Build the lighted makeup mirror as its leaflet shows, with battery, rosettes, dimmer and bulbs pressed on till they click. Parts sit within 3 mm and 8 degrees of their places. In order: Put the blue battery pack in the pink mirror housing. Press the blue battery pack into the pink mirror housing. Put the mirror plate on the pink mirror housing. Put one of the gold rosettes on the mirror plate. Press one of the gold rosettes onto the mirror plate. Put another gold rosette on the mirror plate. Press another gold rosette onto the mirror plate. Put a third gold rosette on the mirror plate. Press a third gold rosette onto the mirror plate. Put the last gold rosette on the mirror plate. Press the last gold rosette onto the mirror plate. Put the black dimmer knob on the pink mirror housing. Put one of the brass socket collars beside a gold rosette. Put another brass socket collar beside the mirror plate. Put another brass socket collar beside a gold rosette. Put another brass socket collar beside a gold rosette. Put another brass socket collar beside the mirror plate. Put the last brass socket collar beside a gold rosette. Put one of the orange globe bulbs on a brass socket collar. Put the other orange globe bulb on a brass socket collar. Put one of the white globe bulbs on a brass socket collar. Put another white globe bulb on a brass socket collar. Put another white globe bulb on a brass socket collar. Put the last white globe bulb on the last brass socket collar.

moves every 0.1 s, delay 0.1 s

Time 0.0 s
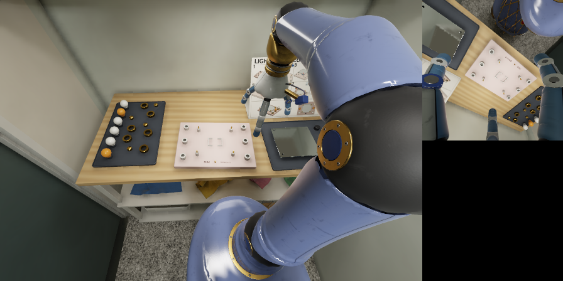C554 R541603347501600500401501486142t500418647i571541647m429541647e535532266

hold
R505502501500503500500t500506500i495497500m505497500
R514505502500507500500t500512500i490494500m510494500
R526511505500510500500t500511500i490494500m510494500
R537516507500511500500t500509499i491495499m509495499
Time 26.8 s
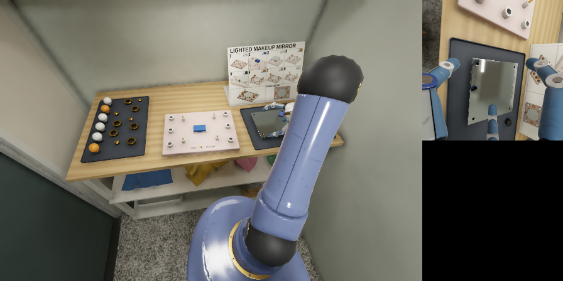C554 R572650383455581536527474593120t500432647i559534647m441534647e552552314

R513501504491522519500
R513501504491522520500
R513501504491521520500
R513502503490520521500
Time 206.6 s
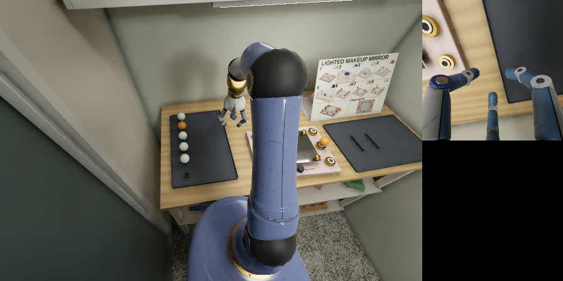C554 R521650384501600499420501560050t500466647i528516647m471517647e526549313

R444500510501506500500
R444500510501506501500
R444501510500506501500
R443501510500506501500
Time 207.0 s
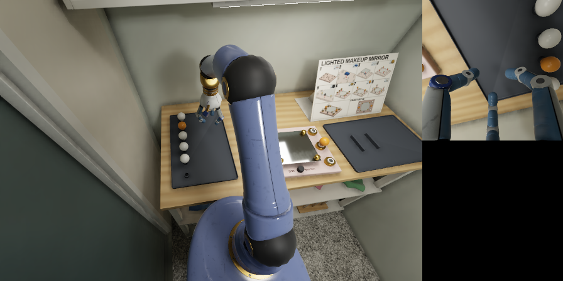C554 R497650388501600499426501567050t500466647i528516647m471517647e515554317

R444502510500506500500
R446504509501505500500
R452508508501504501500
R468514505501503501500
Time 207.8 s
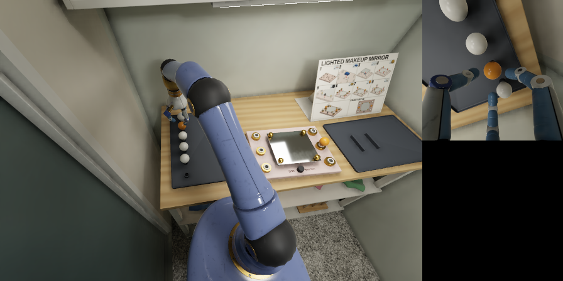C554 R465657394501600500434501575050t500466647i528516647m471517647e499570325

hold
R501511500
R501522500
R501524500
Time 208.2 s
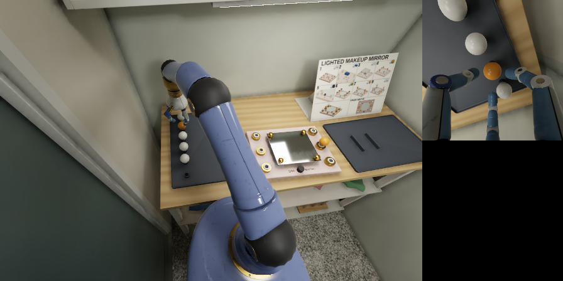C554 R465659394500600500434500575050t500466647i528516647m471517647e499570325

R500519500
R500511499
hold
hold
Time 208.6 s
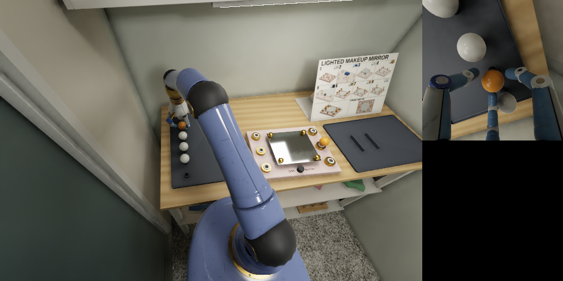C554 R465667394501600500434501575050t500466647i528516647m471517647e498573327

hold
Rt500503500i498499500m503498500
Rt500505500i496497500m504497500
Rt500505500i496497500m504497500
Rt500505500i496498500m505497500
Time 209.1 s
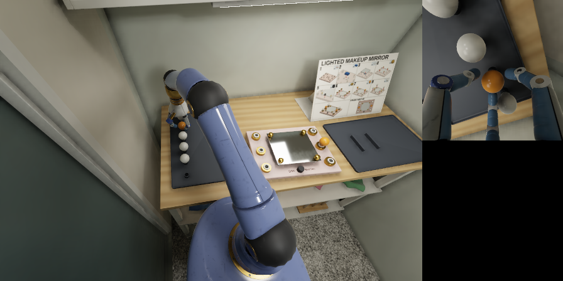C554 R465667394500600500434500575046t500469647i527515647m473516647e498573326

Rt500505500i495498500m505497500
Rt500505500i495498500m505497500
Rt500505500i495497500m502499500
Rt500504499i495497498m505497498
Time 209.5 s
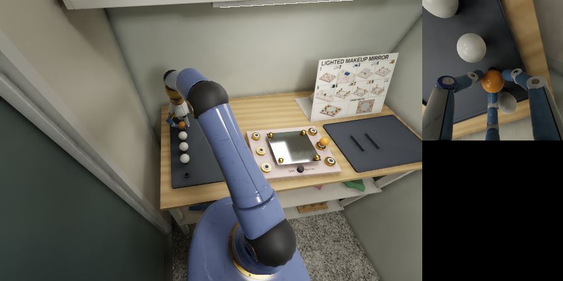C554 R465667394500600500434500575035t500475647i523513647m478513647e498573326

Rt500509496i488493494m513492494
Rt500513494i483490491m518490491
Rt500510495i487492493m515492493
hold
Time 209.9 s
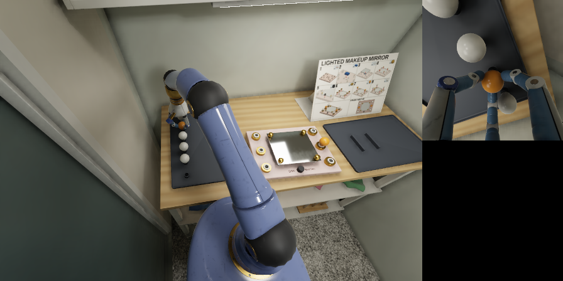C554 R465667394500600500434500575032t500476646i521512646m479512647e498573326

Rt500510496
Ri486493494
R500498500t500511496m515492493
R500492500
R500484500i485492493m516491492
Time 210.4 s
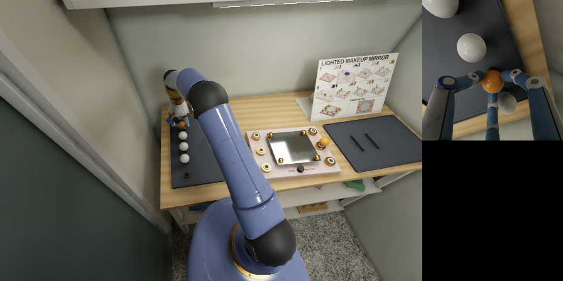C554 R465667394500600500434500575032t500476646i521512646m479512647e498573326

R500477500t500512495
R500476500m517491492
R500484500i484491493
R501493500i484491492m517490491
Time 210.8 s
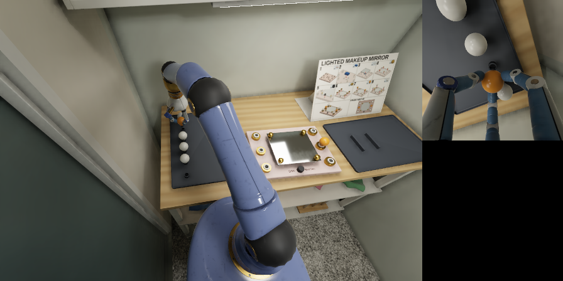C554 R465658394500600500434500575032t500476646i521512646m479512646e499570325

Rt500513495i483491492m518490491
R500500500
hold
Rt500514494i482490491
R505500498m519489490
R513499495e504490494
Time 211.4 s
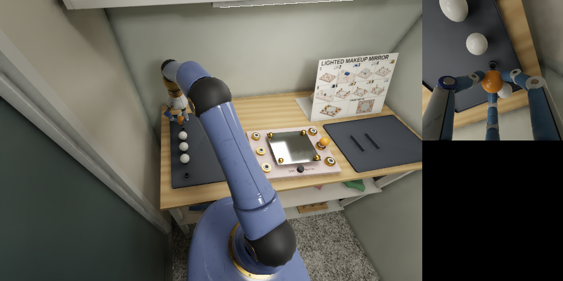C554 R465657394500600500434500575032t500476646i521512646m479512646e499569324

R525497491e510482490
R537496486e518475487
R547495482e524472484
R551495480e525473483
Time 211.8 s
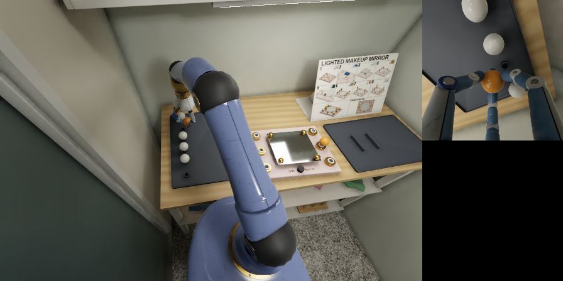C554 R475657390500600500434500575032t500476646i521512646m479512646e504562321

R552495479e525475483
R552495480499500500500e524478483
R552495480
R553495480
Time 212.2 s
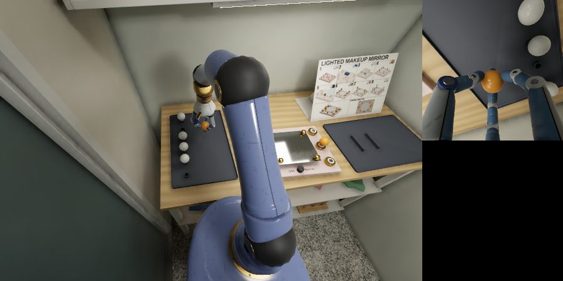C554 R496655382500600500434499575032t500476646i521512646m479512646e514551313

R552495480
R552495480
R552495480
R552495480
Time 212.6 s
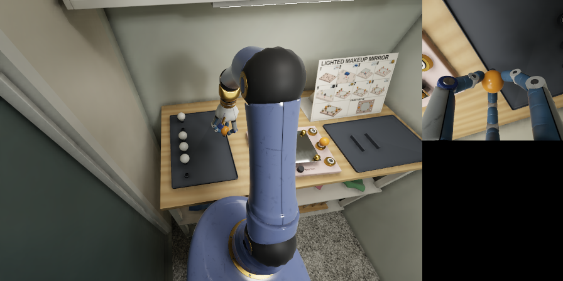C554 R519653373499600500434500575032t500476646i521512646m479512646e524544305

R553495480
R552496480
R550498480
R548501481
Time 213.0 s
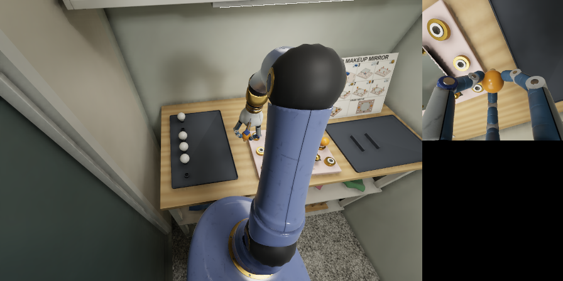C554 R541651364499600500434500575032t500476646i521512646m479512646e532540298

R538507486
R521515493
R507515498
R501507499
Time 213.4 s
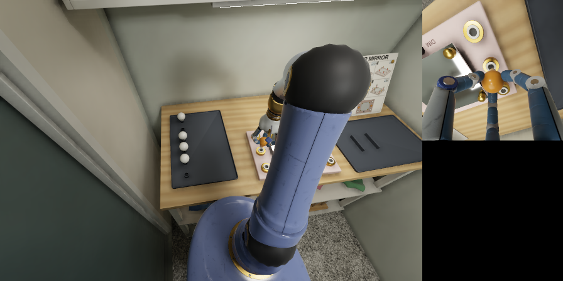C554 R556654358499600499434500575032t500476646i521512646m479512646e537540298

R500501499500500499500
hold
hold
R500503500
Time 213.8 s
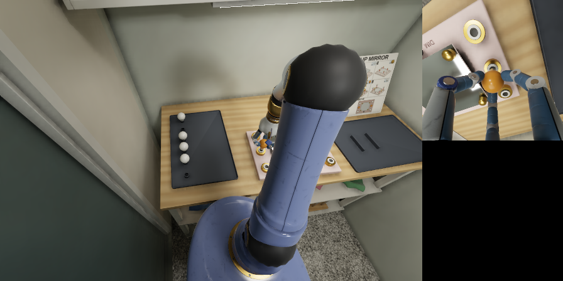C554 R557656357500600499434501575032t500476646i521512646m479512646e537540299

R501506500
R501508500
R500507500
R500504500
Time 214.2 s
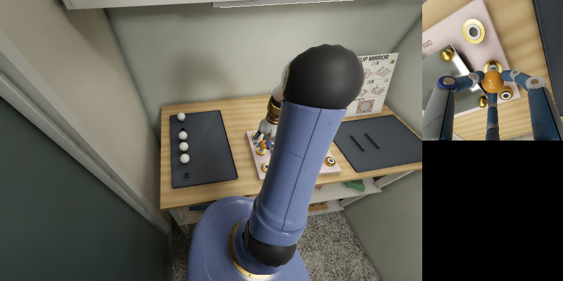C554 R557658357500600499434501575032t500476646i521512646m479512646e537541300

hold
Ri481491491
hold
R500501500
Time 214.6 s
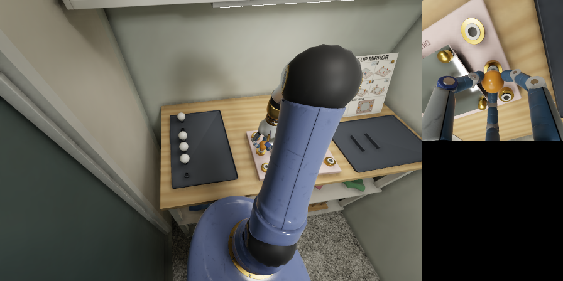C554 R557659357500600499434501575032t500476646i521512646m479512646e537541301

R500505500
R500508500
R500508500
R500506500
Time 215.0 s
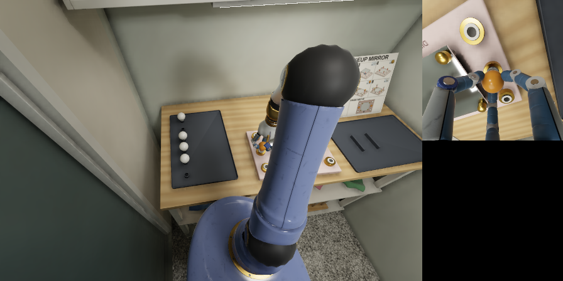C554 R557661357500600499434501575032t500476646i521512646m479512646e538542302

R500505500
R500506500
R501506500
hold
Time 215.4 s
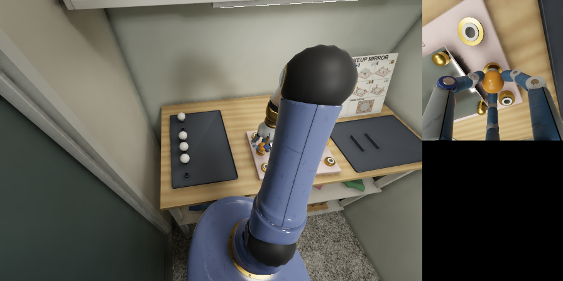C554 R557662358500600500434500575032t500476646i521512646m479512646e538543303

hold
R500502500
R500499500
R501498500
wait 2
Rt500507497i490495496m510495496
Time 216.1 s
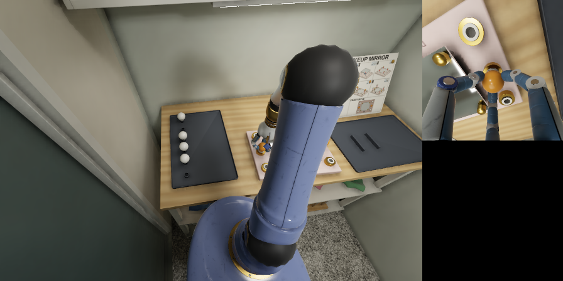C554 R557662357500600499434501575032t500477646i521512646m479512646e538542302

Rt500499500i499500500m500499500
Ri501500500m499500500
Rt500499500i501501500m499501500
R500500500t500498500i501501500m498501500
Rt500497500i501501500
Rt500493500i505503499m494503500
hold
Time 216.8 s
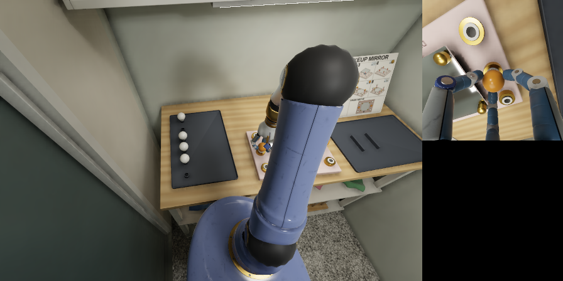C554 R557662357500600499434501575038t500473646i524514647m477514647e538542302

Rt500495500i504502500
Rm498501500
R500495500
R500487500
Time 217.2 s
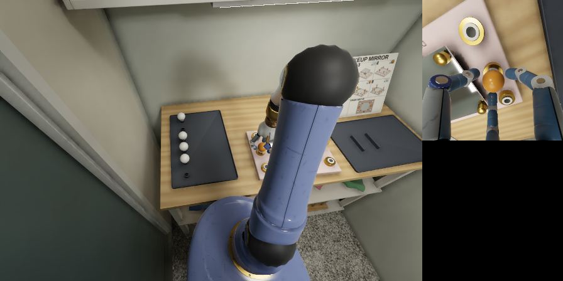C554 R557662357500600499434501575050t500467646i529517646m472516647e538542302

R494478499
R484472498
R470475496
R457486494
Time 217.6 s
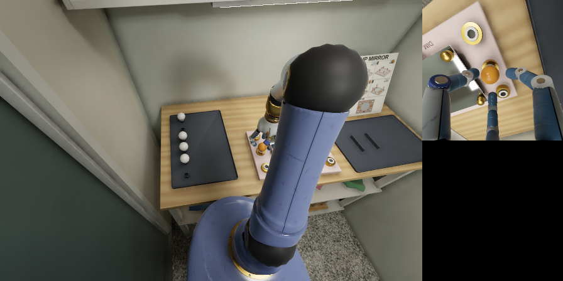C554 R554654357500600500434501575050t500466646i529517647m472516647e536539296

R449495493
R447499494
R446501493
R446501493
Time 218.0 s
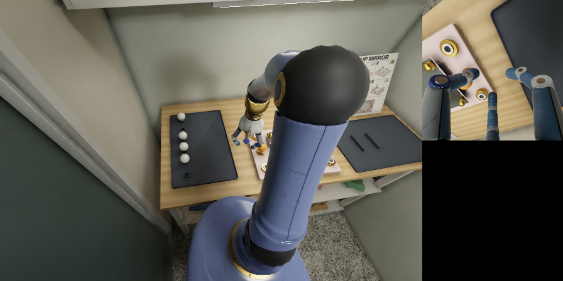C554 R534650355501600500434501575050t500466646i529517647m472516647e531537290

R446501493
R446501493
R446501493
R446500492
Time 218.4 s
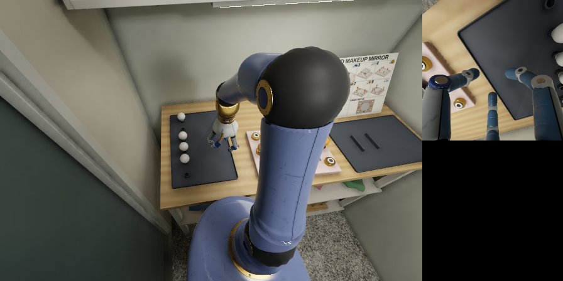C554 R511650352501600500434501575050t500466646i529517647m472516647e525537290

R446501492
R446501493
R448504493
R452507493
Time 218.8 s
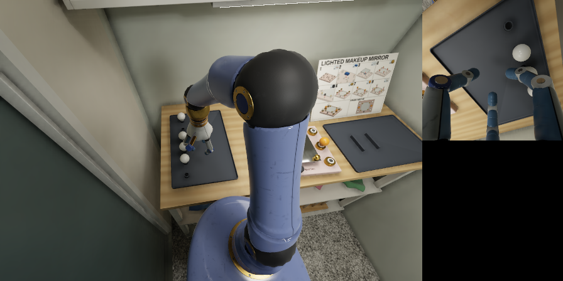C554 R487651349501600500434501575050t500466646i529517647m472516647e518539292

R463511495
R480516498
R494515500
hold
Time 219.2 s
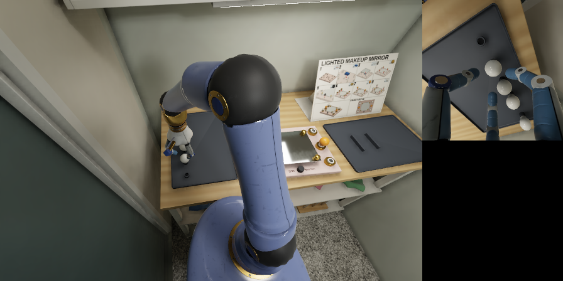C554 R472656347501600499434501575050t500466646i529517647m472516647e510542296

hold
hold
R501512499
R501523499
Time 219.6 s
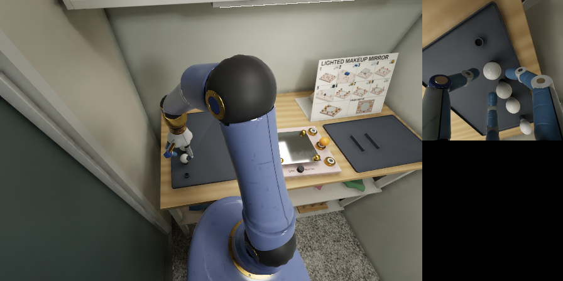C554 R472657347500600500434501575050t500466646i529517647m472516647e510543297

R501525500
R501520500
R500511500
R500503500
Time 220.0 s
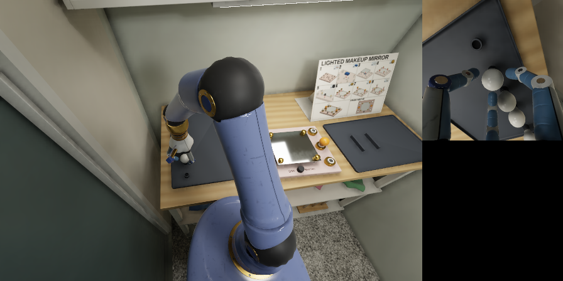C554 R472667347501600499434501575050t500466646i529517647m472516647e507546302

hold
hold
Rt500502501i498499500m503499500
Rt500504501i496497500m504497500
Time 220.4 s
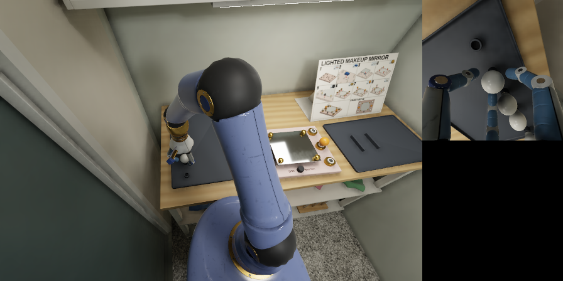C554 R472668347500600500434501575050t500466646i529517647m472516647e506546302

Rt500504500m504497500
Rt500506500i496497500m504497500
Rt500506500i496498500m505498500
Rt500505500i496498500m505498500
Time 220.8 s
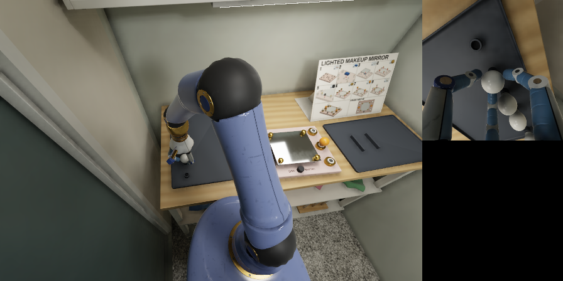C554 R472668347500600500434500575039t500472647i524514647m476513647e507546302

Rt500501500i499500500m501500500
Rt500506498i492496497m507495497
Rt500512495i485491493m515491493
Rt500516493i480489490m520488490
Rm519489490
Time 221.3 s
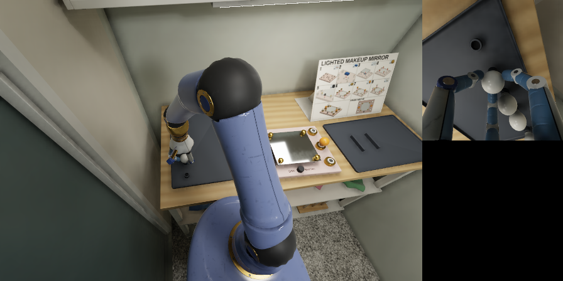C554 R472668347500600500434500575034t500475647i522513646m478512647e507546302

hold
Ri482489491
hold
R500499500
R500492500
R500484500
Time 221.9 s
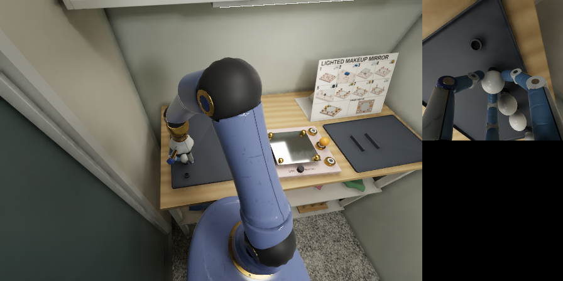C554 R472668347500600500434501575033t500476646i522512646m479512646e507546302

R500477500
R500475500
R500483500
hold
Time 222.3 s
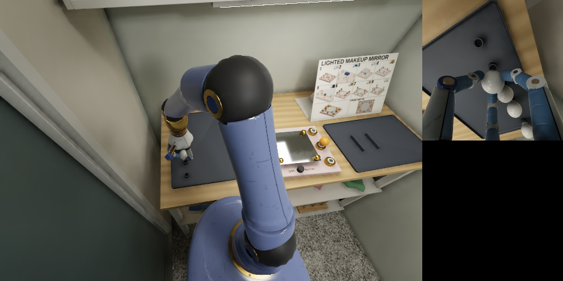C554 R472659347500600500434500575033t500476646i522512646m479512646e509543298

hold
hold
R509497502500498500500
R519494505500495501500
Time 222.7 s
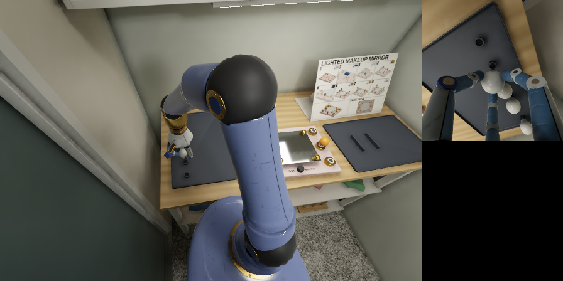C554 R472658347500600500434500575033t500476646i522512646m479512646e510543297

R533490508500494501500
R543487511500494500500
R549485513500494499500
R552484514500493499500
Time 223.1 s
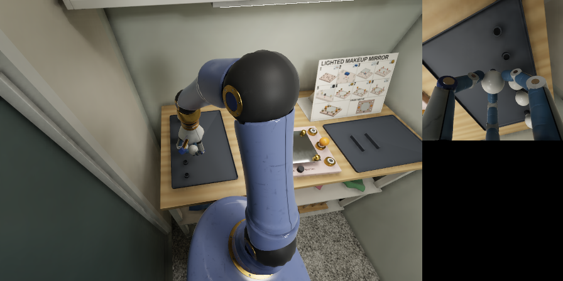C554 R485654350499600500428500570033t500476646i522512646m479512646e517540295

R553485514500493499500
R553486513500493500500
R553489514500492500500
R555491514500492499500
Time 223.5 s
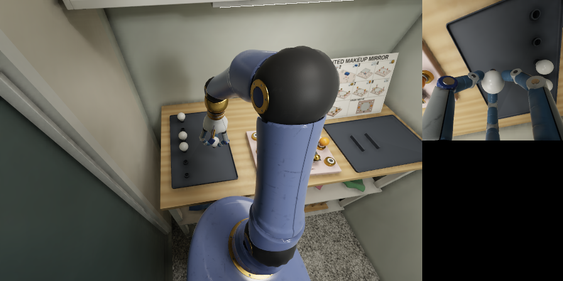C554 R507648355499600500421500562033t500476646i522512646m479512646e525538291

R555494514500492499500
R555496515500491499500
R555499515500491499500
R554500515500491499500e511505513
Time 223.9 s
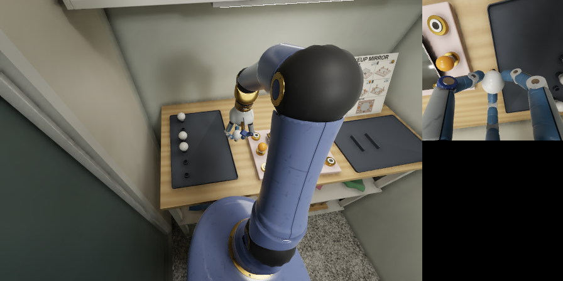C554 R530645361499600499414500551033t500476646i522512646m479512646e532538293

R554500514500492499500e511506514
R554499514501492499500
R554500514501491499500
R555500514500491499500
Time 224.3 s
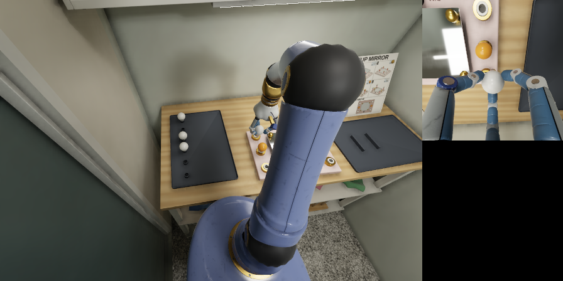C554 R554645367499600499408500540033t500476646i522512646m479512646e537541299

R555501514500491499500
R555501514501492500500
R555502514501492500500
R554503514501492499500
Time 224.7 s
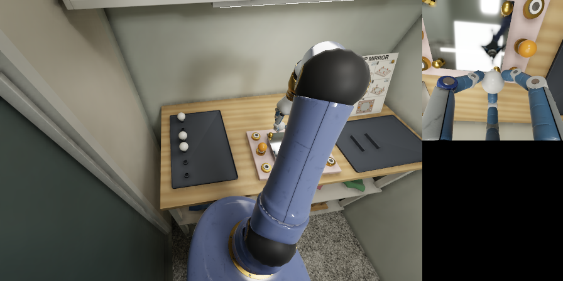C554 R577645373499600499404500528033t500476646i522512646m479512646e547546307

R553505515500493499500
R553506515500493499500
R555506514501493499500
R554507514501494499500t500514494i481491491m518488490
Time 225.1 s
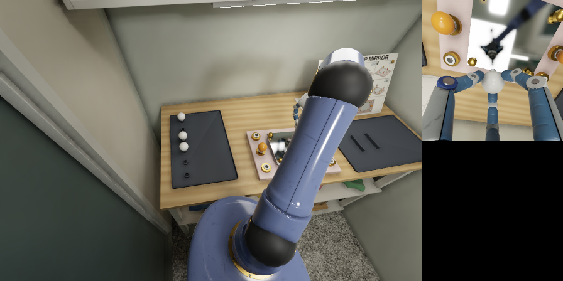C554 R600647379499600498401500517033t500476646i522512646m479512646e560556315

R551510514501495499500
R545514513501495500500
R529517508501496500500
R512519504501498499500
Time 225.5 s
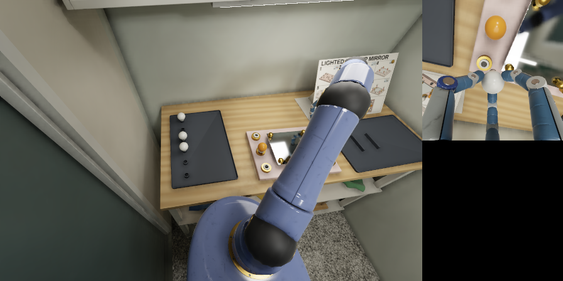C554 R622651384499600498400499508033t500476646i522513646m479512646e573572322

R502512502
hold
Ri482490491m519489490
hold
